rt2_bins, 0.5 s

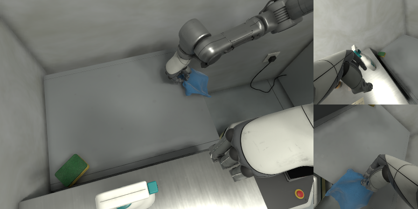R 440 -367 747, -43 0 -90, 90 0 -43, 0, tips 17 43 133, 18 59 134, 7 49 68, -11 47 60. L 520 3 1152, -1 0 -100, -100 1 1, 28, tips 13 -20 134, 17 -82 136, 7 -47 80, -11 -44 71. Camera 666 41 1504, -11 -40 -91, -97 26 1

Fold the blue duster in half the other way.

0 178 128 123 128 132 128 255 128 128 128 128 128 128 128 128 128 128 128 128 128 128 128 128 128 128 185 128 128 128 128 128 128 128 128 128 128 128 128
